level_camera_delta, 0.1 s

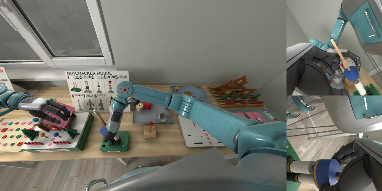R -162 449 180, -52 85 1, -1 0 -100, 48, tips 14 16 124, 24 78 125, 6 79 125. L -342 363 193, 54 82 -19, -84 53 -11, 43, tips 15 -18 124, 24 -76 126, 7 -76 126. Base. Head -16 48. Camera 624, 0 74 67, 100 0 0

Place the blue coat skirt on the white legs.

R500501498500502500485t501520496i499489498m500490498 L500500500500500500499t500500500
